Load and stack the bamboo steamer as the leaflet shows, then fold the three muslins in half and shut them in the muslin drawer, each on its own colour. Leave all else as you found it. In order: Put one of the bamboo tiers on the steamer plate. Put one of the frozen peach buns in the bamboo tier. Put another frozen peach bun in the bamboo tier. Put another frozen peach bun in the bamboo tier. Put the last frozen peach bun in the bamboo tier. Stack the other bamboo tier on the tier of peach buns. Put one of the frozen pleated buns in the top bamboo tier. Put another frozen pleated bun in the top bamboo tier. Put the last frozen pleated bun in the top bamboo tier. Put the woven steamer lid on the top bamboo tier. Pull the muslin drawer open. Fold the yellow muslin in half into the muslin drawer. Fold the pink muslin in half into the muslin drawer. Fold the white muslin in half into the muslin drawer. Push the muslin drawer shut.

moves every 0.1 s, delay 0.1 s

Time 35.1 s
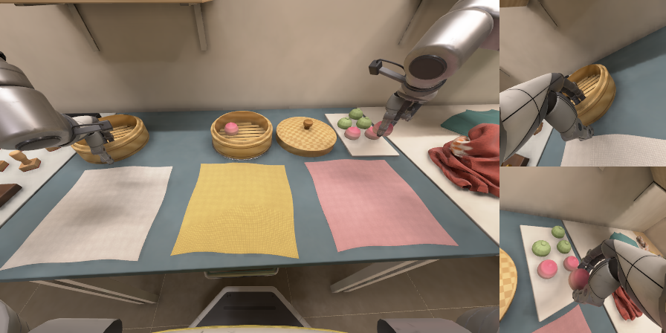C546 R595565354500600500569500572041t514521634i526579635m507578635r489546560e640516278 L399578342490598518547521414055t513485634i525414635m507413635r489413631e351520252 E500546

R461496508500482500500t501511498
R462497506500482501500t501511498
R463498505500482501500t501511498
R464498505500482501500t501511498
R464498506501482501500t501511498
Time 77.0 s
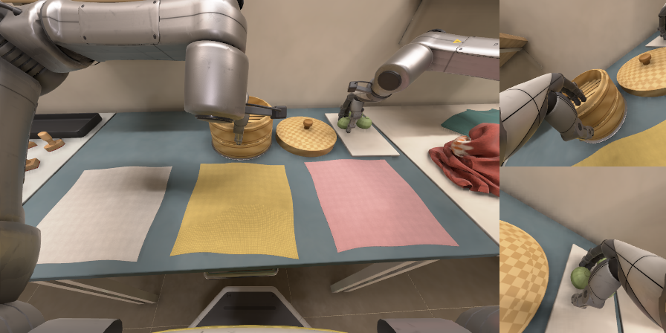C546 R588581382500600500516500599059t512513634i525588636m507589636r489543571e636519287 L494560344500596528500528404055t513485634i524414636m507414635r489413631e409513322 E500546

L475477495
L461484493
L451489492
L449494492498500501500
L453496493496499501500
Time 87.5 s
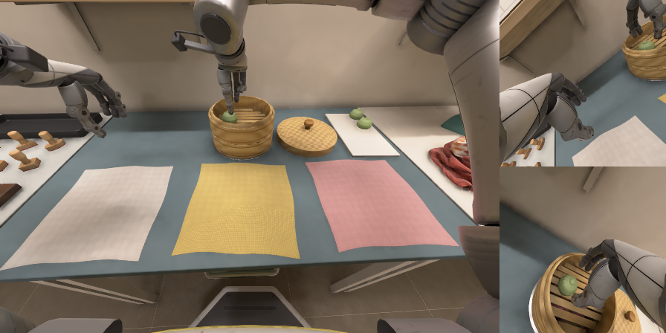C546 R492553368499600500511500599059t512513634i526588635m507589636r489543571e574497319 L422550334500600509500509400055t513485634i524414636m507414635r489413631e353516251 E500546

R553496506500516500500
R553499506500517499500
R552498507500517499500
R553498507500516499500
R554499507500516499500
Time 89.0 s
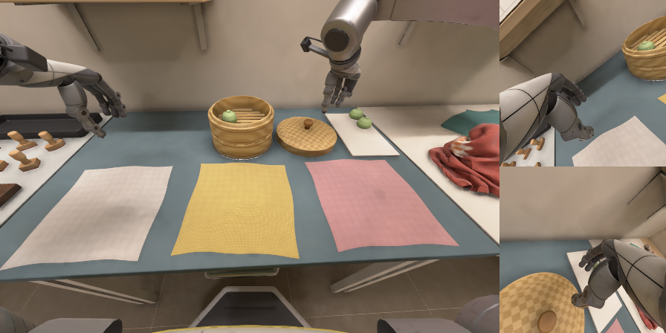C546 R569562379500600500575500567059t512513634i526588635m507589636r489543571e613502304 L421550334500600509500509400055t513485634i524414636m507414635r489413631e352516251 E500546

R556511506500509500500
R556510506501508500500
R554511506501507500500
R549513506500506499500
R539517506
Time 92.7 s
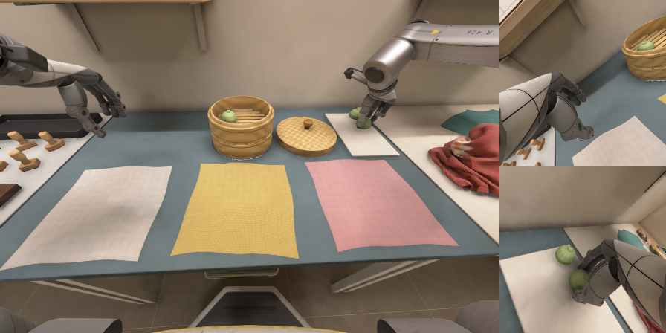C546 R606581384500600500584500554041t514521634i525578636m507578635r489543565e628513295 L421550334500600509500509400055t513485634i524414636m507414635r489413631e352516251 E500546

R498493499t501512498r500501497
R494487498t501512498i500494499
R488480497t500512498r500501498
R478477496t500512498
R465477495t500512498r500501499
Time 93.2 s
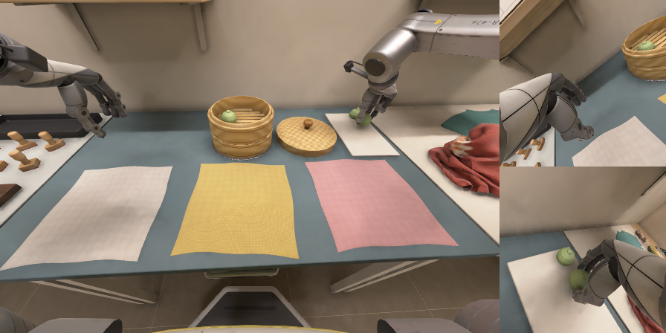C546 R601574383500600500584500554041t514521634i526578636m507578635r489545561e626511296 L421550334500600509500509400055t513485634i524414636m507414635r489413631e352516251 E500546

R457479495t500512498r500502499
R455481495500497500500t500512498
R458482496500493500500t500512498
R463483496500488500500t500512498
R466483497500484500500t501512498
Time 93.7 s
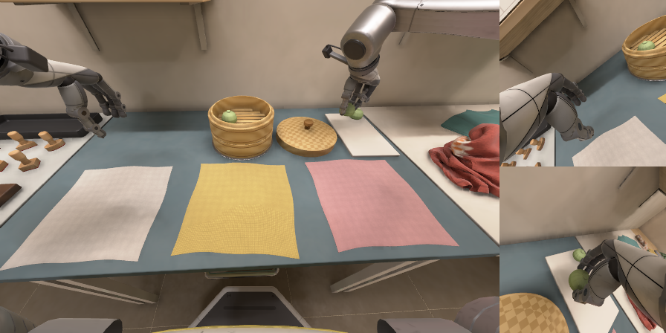C546 R580565381500600501579500561041t514521634i526578636m507578635r489547560e618505301 L421550334500600509500509400055t513485634i524414636m507414635r489413631e352516251 E500546

R469484497500483500500t501512498
R471485497500483501500t501512498
R473487498500483501500t501512498
R474488498500482500500t501512498e495495501
R475489497500482500500t501512498e495495501
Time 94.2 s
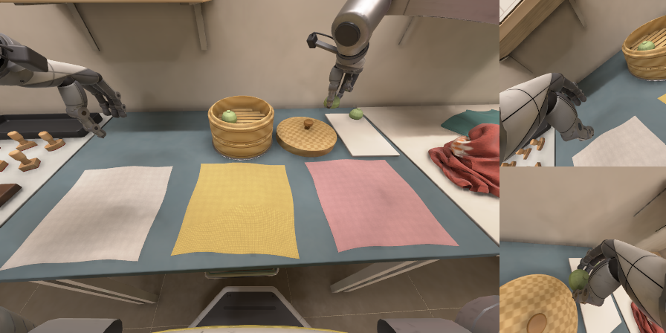C546 R565558381500600500557499582041t514521634i526578636m507578635r489547560e616503301 L421550334500600509500509400055t513485634i524414636m507414635r489413631e352516251 E500546

R475489496500483501500t501512498
R475490496500483501500t501512498
R476491496500483501500t501512498
R476492495500483500500t501512498
R476493495500483500500t501512498
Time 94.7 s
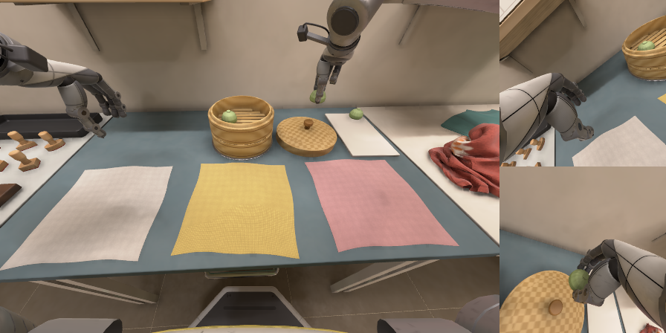C546 R552553379500600500530500596041t514521634i526578636m507578635r489547560e614501302 L421550334500600509500509400055t513485634i524414636m507414635r489413631e352516251 E500546

R475494495500483501500t501512498
R475495496500483501500t501512498
R475496497500483501500t501512498
R475496497500483501500t501512498
R477496497500483501500t501512498
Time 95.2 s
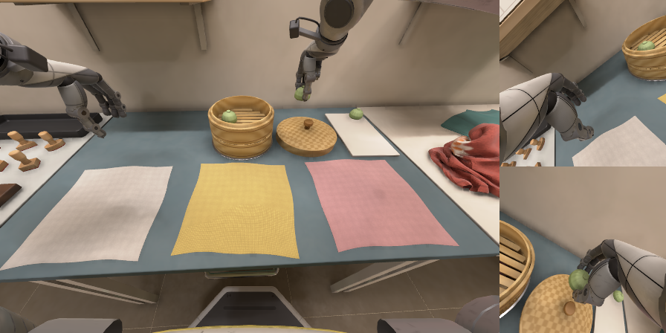C546 R539551378500600500499500600041t514521634i526578636m507578635r489547560e612503304 L421550334500600509500509400055t513485634i524414636m507414635r489413631e352516251 E500546

R478496498500483501500t501512498
R478498497500483500500t501512498
R478499497500483500500t501512498
R477498497500483501500t501512498e493505508
R476497497500483501500t501512498
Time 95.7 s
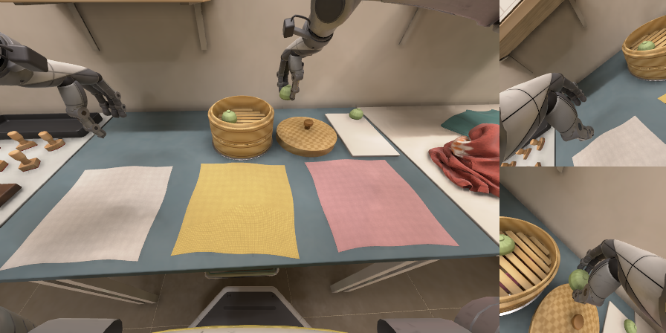C546 R529550377501600499472501596041t514521634i526578636m507578635r489547560e610505307 L421550334500600509500509400055t513485634i524414636m507414635r489413631e352516251 E500546

R475497497500483501500t501512498
R474498497500483501500t501512498m499494499
R474500497500483501500t501512498
R475501496501483501500t501512498
R475503496501483500500t501512498
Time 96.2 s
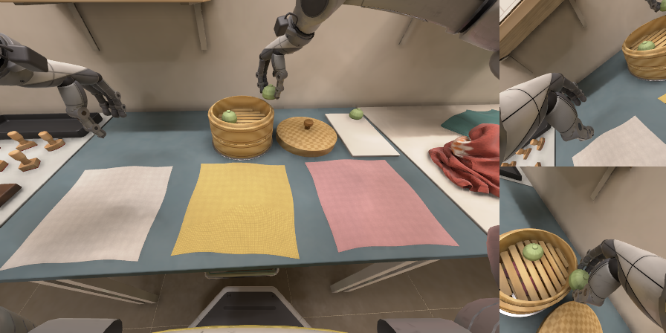C546 R514550376500600500442500582041t514521634i526578636m506578636r489547560e604509314 L421550334500600509500509400055t513485634i524414636m507414635r489413631e352516251 E500546

R475504496500484500500t501512498
R474506496500486501500t501512498
R477513497500490501500t501512498i499494499
R482523497t501512498
R490528498t501512498
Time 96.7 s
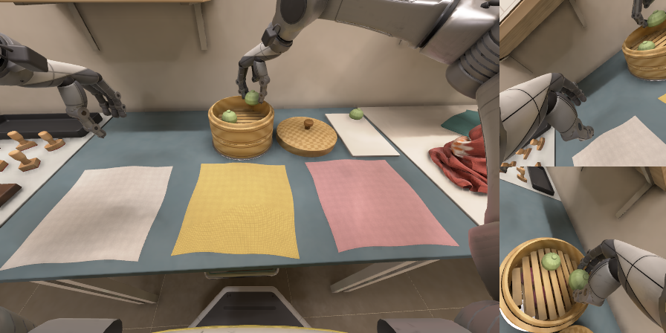C546 R502554374500600500427500568041t514521634i526578636m506578636r489547560e598514319 L421550334500600509500509400055t513485634i524414636m507414635r489413631e352516251 E500546

R496526499t501512498e499510504
R499518499t501512498
R501511499t500512498
R501506499t500512498
Rt500512498
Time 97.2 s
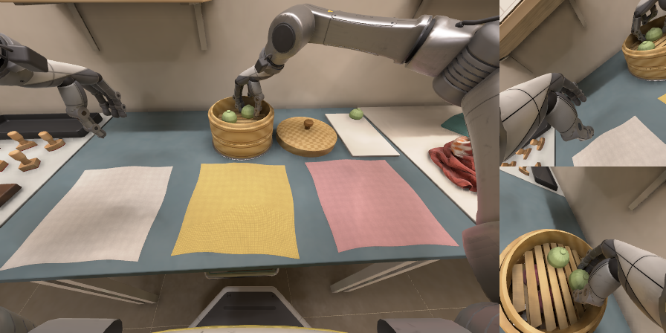C546 R500565374500600500427500568041t514521634i526578636m506578636r489547560e597518321 L421550334500600509500509400055t513485634i524414636m507414635r489413631e352516251 E500546

Rt500512498
Rt500512498
Rt500512498
Rt500506499i499497499m500497499
Rt500501500i500500501m500499500
Rt500499500i500501500m500501500
Rm500501500
Rt500499500i500501500m500501500
Rt500499500i500502500m500501500
Rt499495500i500505500m500505500
Rt499496500i500505500m500506500r500498505
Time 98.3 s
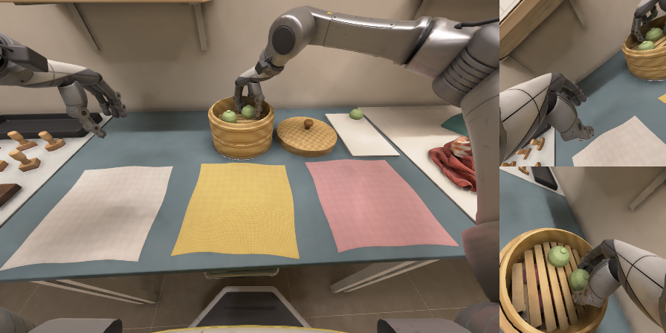C546 R500565374500600500427500568045t513519634i526580636m506580636r489547560e597519321 L421550334500600509500509400055t513485634i524414636m507414635r489413631e352516251 E500546

Rt500498500
Rt500501500r500499506
Rm501501499r500499506
Rr500499505
Rr500499504
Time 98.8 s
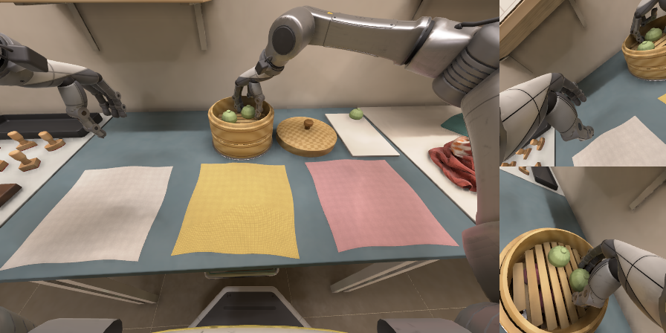C546 R500565374500600500427500568052t513516634i526585636m507585635r489545569e597519321 L421550334500600509500509400055t513485634i524414636m507414635r489413631e352516251 E500546

Rm500502500r500499502
hold
hold
hold
R502499499m499501500
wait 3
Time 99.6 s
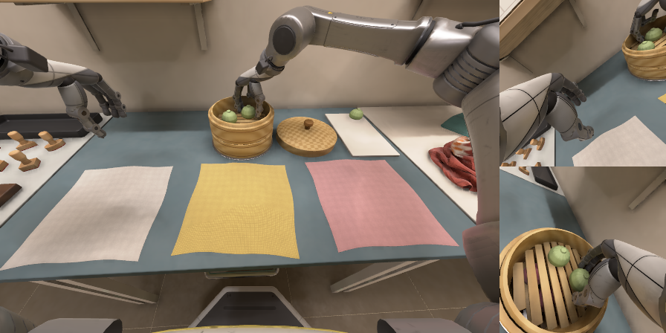C546 R500565374500600500427500568053t513516634i526585636m507586635r489543571e597519321 L421550334500600509500509400055t513485634i524414636m507414635r489413631e352516251 E500546

R501495499t500498500i500503500m500503501
R500489499m500504501
R501479499
R504473499t500499500m500500499
R517472503500505500500
R530477507500511500500m500499500
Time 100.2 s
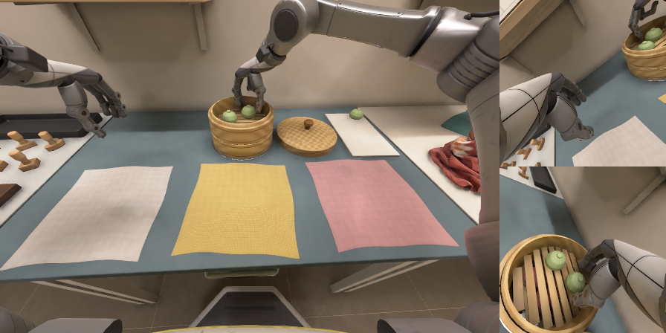C546 R501557374500600500427500568057t513515634i526588636m507589635r489543571e598515319 L421550334500600509500509400055t513485634i524414636m507414635r489413631e353516251 E500546

R536486508500516500500
R534494507500517500500
R530498506500517500500
R529499506500517500500e510490489
R528499505500517500500
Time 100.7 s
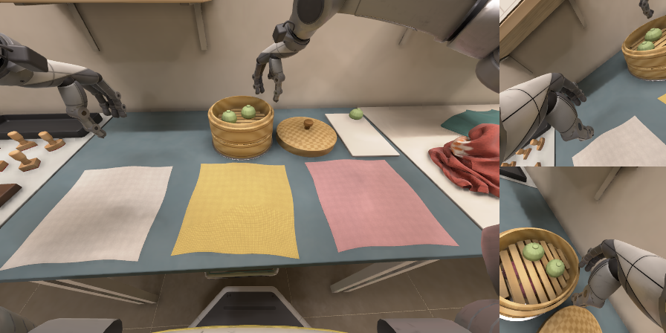C546 R517552379499600500449500586057t513514634i526588636m507588636r489543571e606510313 L421550334500600509500509400055t513485634i524414636m507414635r489413631e352516251 E500546

R527499505500517499500
R526499505500517499500
R526499505500518500500
R526499506500518500500
R526498506500517499500
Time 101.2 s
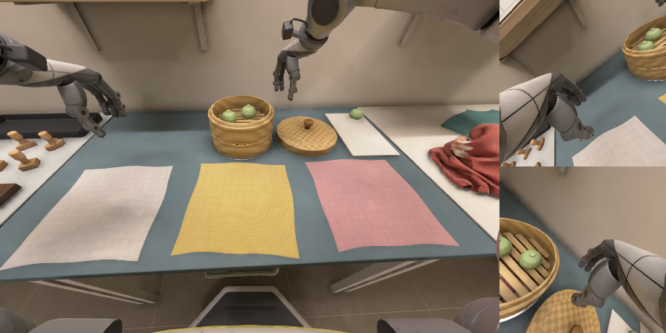C546 R529552381499600500474500597057t513514634i526588636m507588636r489543571e609506309 L421549334500600509500509400055t513485634i524414636m507414635r489413631e352516251 E500546

R525498507500517499500
R526499507501517499500
R526501506501517500500
R526503505500517500500
R525506504500517500500
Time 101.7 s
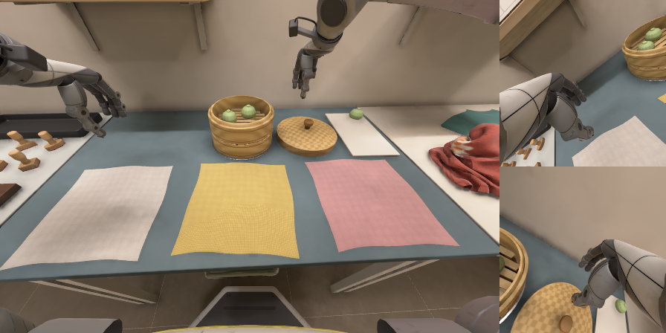C546 R542552385499600500505500600057t513514634i526588636m507588636r489543571e611504306 L421549334500600509500509400055t513485634i524414636m507414635r489413631e352516251 E500546

R523507503500517499500
R523508502500517499500
R523507503500518499500
R525508504500518500500e498498501
R527510505500517500500
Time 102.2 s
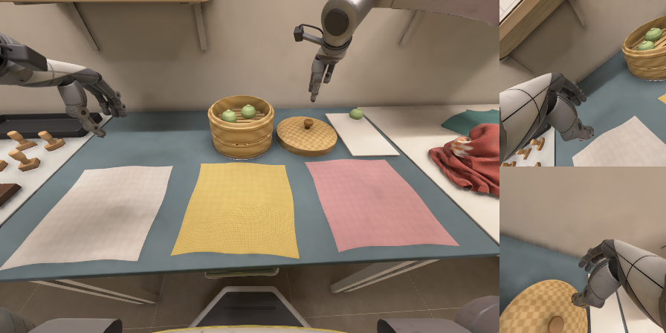C546 R554556387499600500535500594057t513514634i526588636m507588636r489543571e612504305 L421549334500600509500509400055t513485634i524414636m507414635r489413631e352516251 E500546

R529510505500517499500
R531510505500517499500
R532509506500517500500
R534510508500517500500
R539510509500515499500
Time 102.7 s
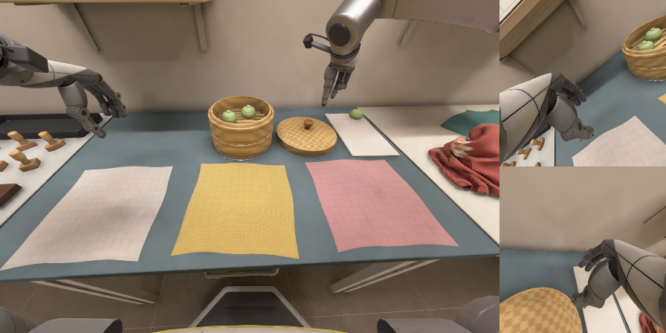C546 R571562391499600500564501577057t513514634i526588636m507588636r489543571e613505306 L421550334500600509500509400055t513485634i524414636m507414635r489413631e352516251 E500546

R544511510500514499500
R549511511500514500500
R550513512501514500500
R547514511501512499500
R542515509501509499500
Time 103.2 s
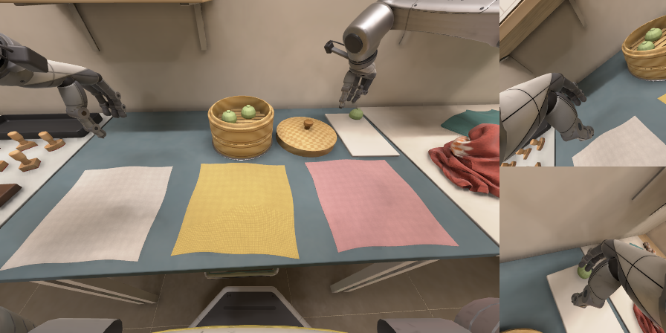C546 R594568397499600500581501558057t513514634i526588636m507588636r489543571e616511306 L421550334500600509500509400055t513485634i524414636m507414635r489413631e352516251 E500546

R533516506
R523517504
R512518502500500500500
R505518501
R500515500
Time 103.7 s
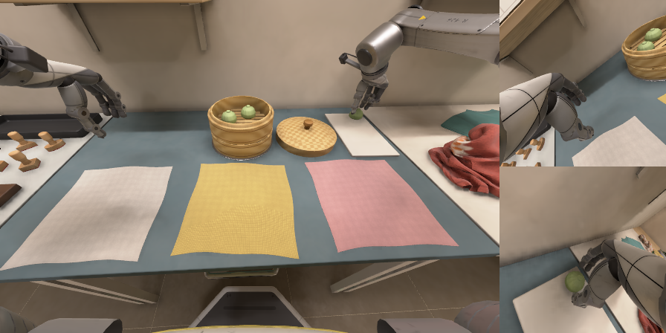C546 R606576400499600500584501554057t513514634i526588636m507588636r489543571e618515306 L421550334500600509500509400055t513485634i524414636m507414635r489413631e352516251 E500546

R500509499
R500504498
hold
hold
hold
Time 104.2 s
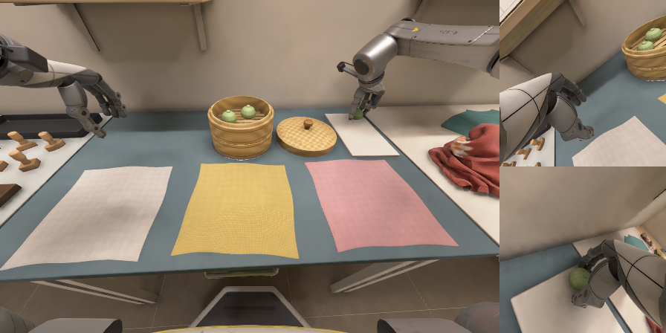C546 R607581400499600500584500554057t513514634i526588636m507588636r489543571e619517306 L421550334500600509500509400055t513485634i524414636m507414635r489413631e352516251 E500546

hold
hold
R499499499
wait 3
Rt501503500i500496500m500496500
Rt501505500i500495500m500495500
Ri500495500m500495500
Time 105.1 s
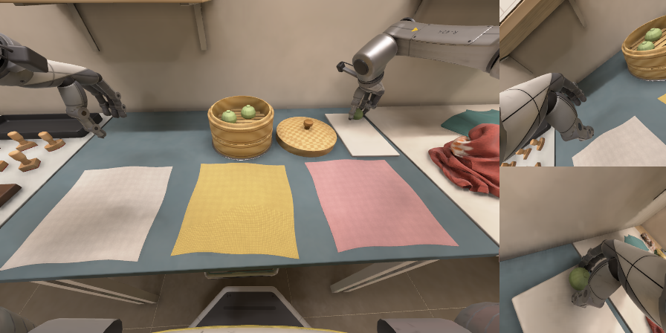C546 R606581400499600500584500554054t513516634i526586636m507586636r489543571e619517306 L421550334500600509500509400055t513485634i524414636m507414635r489413631e352516251 E500546

Rt501504500i500494500m500495500
Rt501504500i500493500m500495500
Ri500493500m500495500
Rt500499500i499498499m500494500
Rt500502500i499497499m500499499
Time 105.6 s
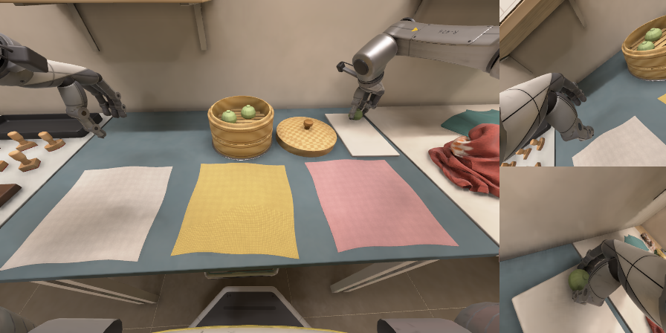C546 R606581400499600500584500554043t513519634i526578636m507579636r489543571e619517306 L421550334500600509500509400055t513485634i524414636m507414635r489413631e352516251 E500546

Rt501508499i499495499m500499499r500500499
Rt501513498i500494499m500498498r500500497
Rt501514498i500493499m500496499
Rt501513498i499492499m500495499r500500497
Rt501512498r500500497
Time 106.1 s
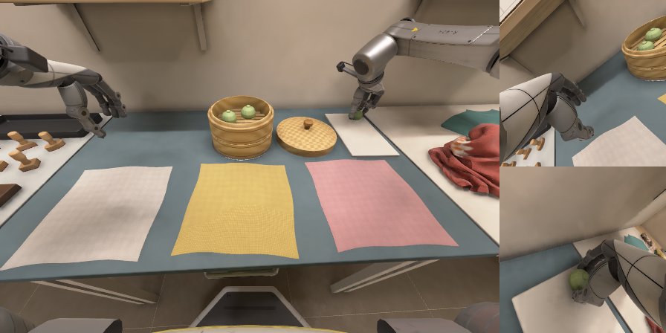C546 R606581400499600500584500554041t514521634i526578636m507578635r489543568e619517306 L421550334500600509500509400055t513485634i524414636m507414635r489413631e352516251 E500546

Rt501512498r500500497
Rt501512498r500500497
R500497499t501512498r500501497
R499493499t501512498r500501497
R496487499t501512498r500501497
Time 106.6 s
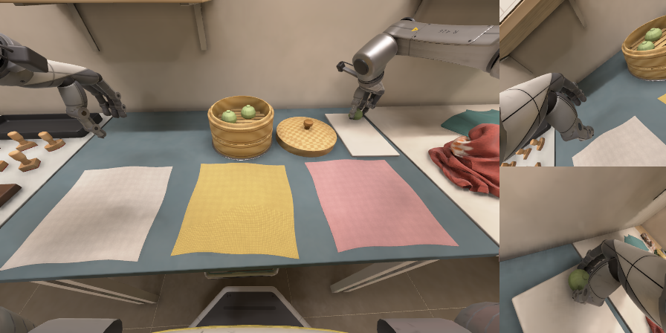C546 R606580400499600500584500554041t514521634i526578636m507578635r489544563e619517306 L421550334500600509500509400055t513485634i524414636m507414635r489413631e352516250 E500546

R492482497t501512498
R483478492t501512498r500501498
R473476486t500512498e492484499
R464476482t500512498r499502499
R458478482t500512498
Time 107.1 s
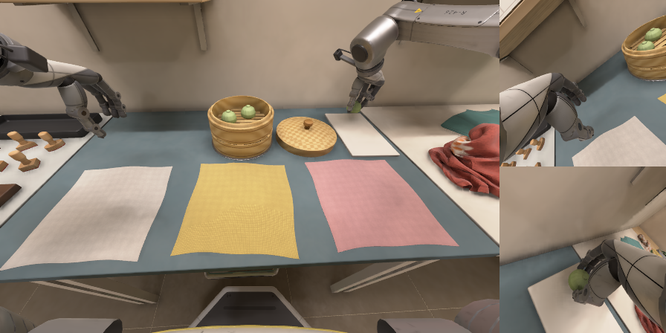C546 R596570395500600500584500554041t514521634i526578636m507578635r489546560e616510305 L421550334500600509500509400055t513485634i524414636m507414635r489413631e352516251 E500546

R456480483500499500500t500512498
R457483482500498500500t500512498
R459484482499497500500t500512498
R460484483499497500500t500512498
R459483485499496500500t500512498
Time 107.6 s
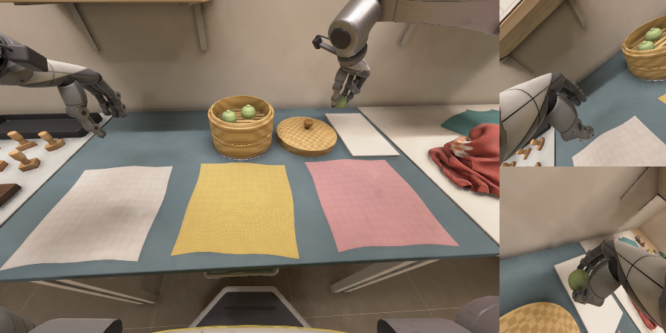C546 R574561387500600501583500556041t514521634i526578636m507578635r488547560e610504306 L421550334500600509500509400055t513485634i524414636m507414635r489413631e352516251 E500546

R458483484499496501500t500512498
R459484484499497501500t500512498
R461485482500497500500t500512498
R459487482500496500500t500512498
R457490482500496500500t500512498e476489507
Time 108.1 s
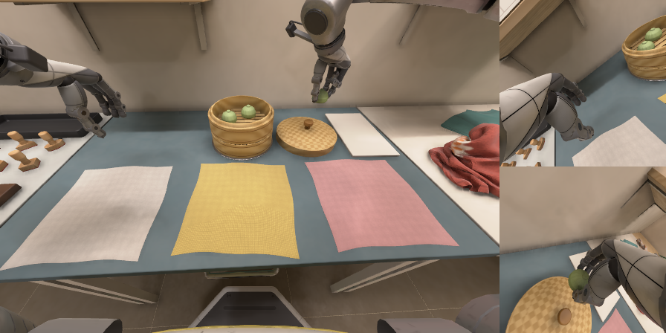C546 R553553379500600501579500562041t514521634i526578636m507578635r488547560e601498309 L421550334500600509500509400055t513485634i524414636m507414635r489413631e352516251 E500546

R457492484499496500500t500512498
R459491484499496500500t500512498
R460491484500496501500t500512498
R459493483500495501500t500512498
R458495483500495500500t500512498
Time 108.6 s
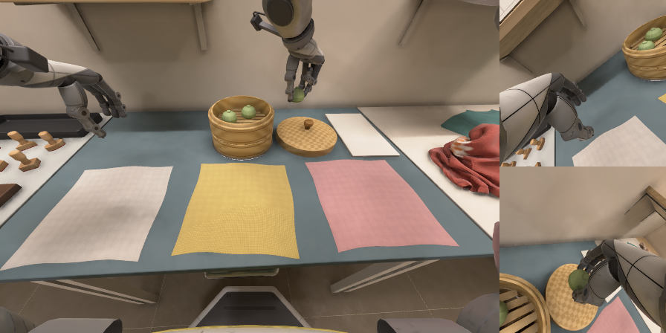C546 R531550371500600500574500567041t514521634i526578636m507578635r488547560e589494312 L421550334500600509500509400055t513485634i524414636m507414635r489413631e352516251 E500546

R456497483500495500500t500512498
R455498483500495501500t500512498
R454500482500495501500t500512498
R458504483500496500500t500512498
R464508485500497500500t500512498
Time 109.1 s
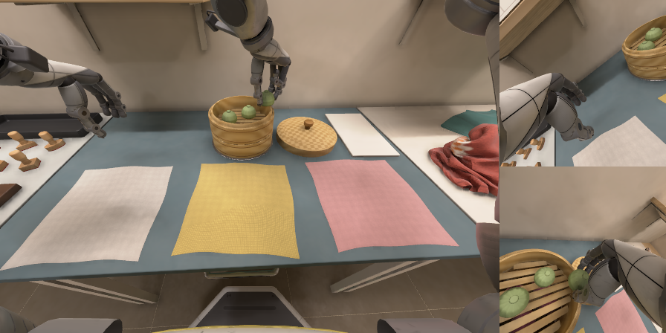C546 R510550364500600501569500573041t514521634i526578636m507578635r488547560e576492315 L421550334500600509500509400055t513485634i524414636m507414635r489413631e353516251 E500546

R473515489500498501500t500512498
R483524493t500512498
R493528496t500512498e491511507
R499525497t500512498
R501517497t500512498
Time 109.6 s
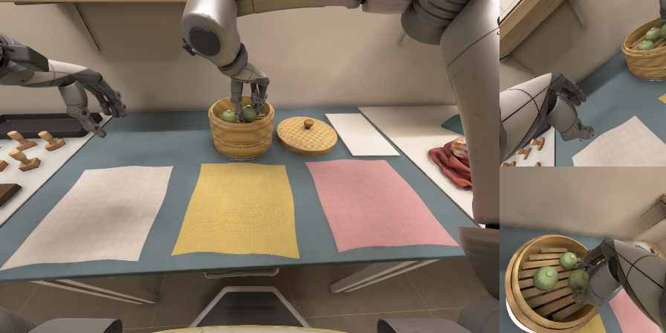C546 R500560360500600500567500574041t514521634i526578636m507578635r488547560e565495319 L421550334500600509500509400055t513485634i524414636m507414635r489413631e353516251 E500546

R501511497t500512498
R501505498t500512498
R501502498t500512498
R501500499t500512498
Rt500512498
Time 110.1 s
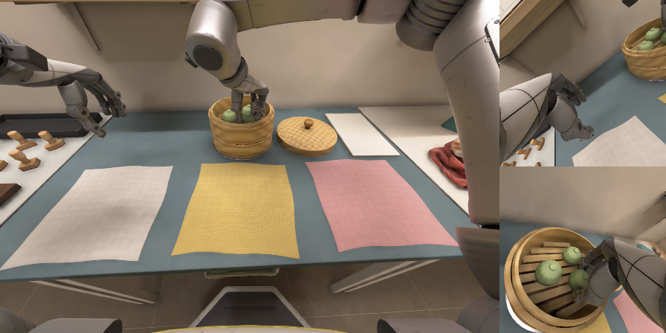C546 R500564359499600500567500574041t514521634i526578636m507578635r488547560e565497320 L421549334500600509500509400055t513485634i524414636m507414635r489413631e353516251 E500546

Rt500512498
Rt500512498
Rt500512498
R502499499t500512498
Rt500512498
Rt500512498
Rt500512498
Rt499512498
Rt500509499i499494499m500497500
Rt500503500i500498500m500499500
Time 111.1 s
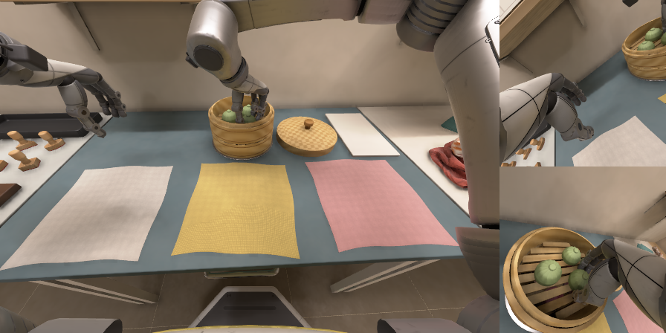C546 R500564359499600500567500574041t514521634i526578636m507578635r488547560e566497320 L421549334500600509500509400055t513485634i524414636m507414635r489413631e353516251 E500546

Rt500499500i500501500m500501500
hold
Ri500501500m500501500
Rt500499500i500501500m500501500
Rt500497500i500503500m500503500
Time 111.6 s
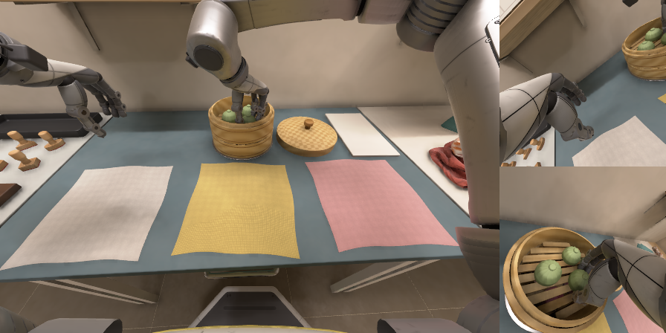C546 R500564359499600500567500574044t513519634i526579636m507579636r488547560e566497320 L421549334500600509500509400055t513485634i524414636m507414635r489413631e353516251 E500546

Rt499495500i500507500m500506500r500499503
Rt499497500r501497507
Rt500499500r501497507
Rt500501500i499501499r500498507
Ri499500499
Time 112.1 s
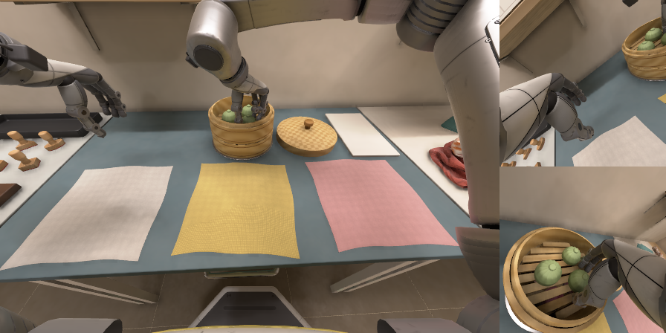C546 R500564359499600500567500574055t513515634i526586636m507586636r489544567e566497320 L421549334500600509500509400055t513485634i524414636m507414635r489413631e353516251 E500546

Rr500500503
hold
hold
R501494499
R501488498
R501479498
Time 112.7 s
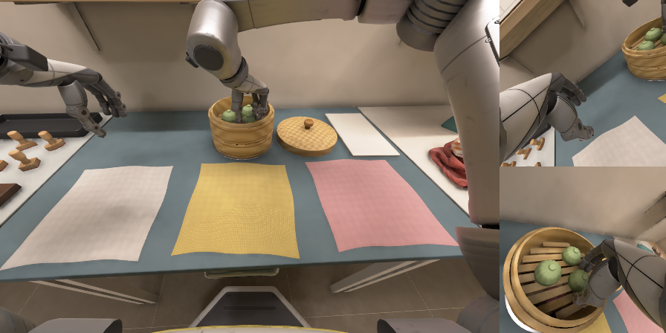C546 R500563359499600500567500574054t513516634i525586635m507586636r489543571e566496319 L421550334500600509500509400055t513485634i524414636m507414635r489413631e353516251 E500546

R504473499500498500500
R517472502500494500500
R531477505500489500500
R539486506500485500500
R539494505500483500500
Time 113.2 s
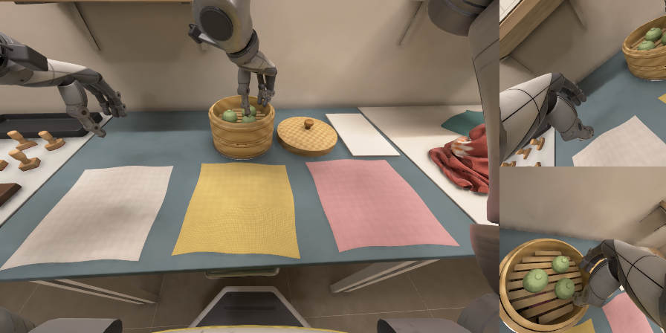C546 R508552361499600500558500581054t513516634i525586635m507586636r489543571e579492315 L422550334500600509500509400055t513485634i524414636m507414635r489413631e353516251 E500546

R535499505500482500500
R533500505500482500500
R533499505500483500500
R535500504500483500500
R539502506500483500500
